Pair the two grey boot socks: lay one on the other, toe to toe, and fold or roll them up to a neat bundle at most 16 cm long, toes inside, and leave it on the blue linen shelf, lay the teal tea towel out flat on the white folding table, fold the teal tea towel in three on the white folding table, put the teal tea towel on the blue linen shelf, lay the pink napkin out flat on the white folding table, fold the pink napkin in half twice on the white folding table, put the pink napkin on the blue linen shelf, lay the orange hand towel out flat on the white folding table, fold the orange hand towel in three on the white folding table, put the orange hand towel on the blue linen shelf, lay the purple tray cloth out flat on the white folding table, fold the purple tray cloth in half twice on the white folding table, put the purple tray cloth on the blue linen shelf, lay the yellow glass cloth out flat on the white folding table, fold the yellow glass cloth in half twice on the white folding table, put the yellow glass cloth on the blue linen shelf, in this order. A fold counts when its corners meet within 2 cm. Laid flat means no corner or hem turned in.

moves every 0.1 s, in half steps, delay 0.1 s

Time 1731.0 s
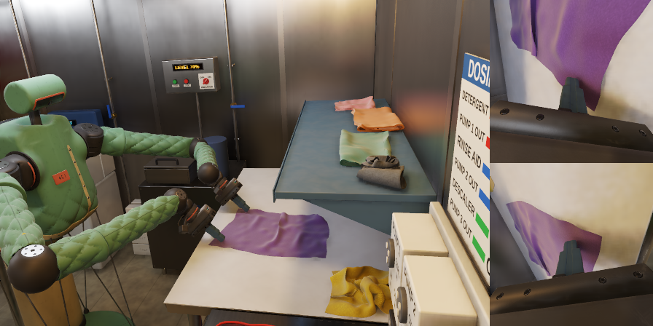C520 R467679559570571492429570507000e355631462 L489679614568571479432571520000e424651748

hold
hold
L498496499
R500496497 L500494497
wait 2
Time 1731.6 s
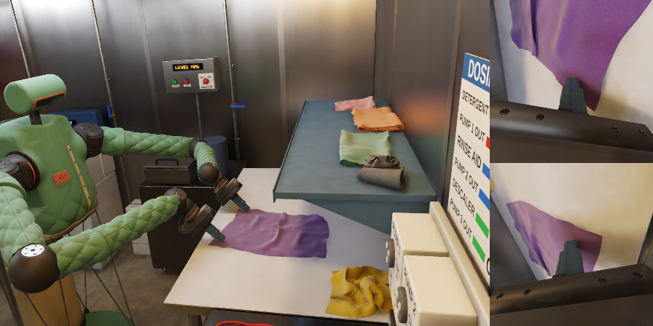C520 R467679559570571491429570507000e355631462 L489679614568571479432571520000e424651748

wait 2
R496498499 L497498500
R496500499 L497500500
R497502500 L497500500
L497500500
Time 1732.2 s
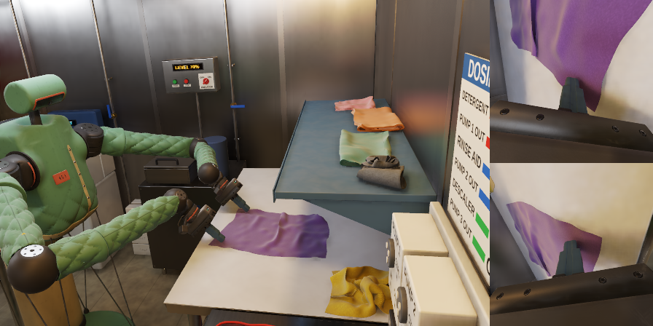C520 R466680559570571491429571507000e355631462 L489679614568571479432571520000e424651748

R498500499 L498500499
R498500499 L498500499
R497500500 L497500500
R497502500 L494500500
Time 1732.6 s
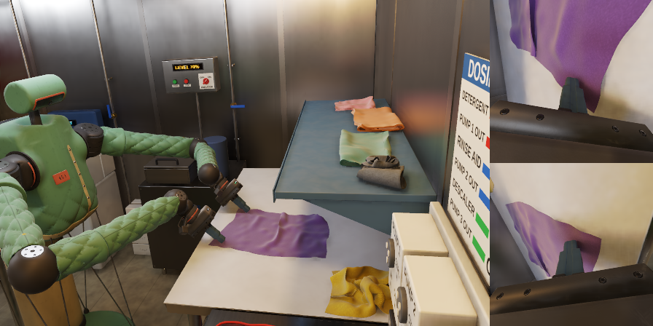C520 R467680559570571491429571507000e355631462 L489680614568571479432571520000e424651748

R496502502 L493502502
R493500502 L490502502
R490500502 L485502503
R485500503 L478502505
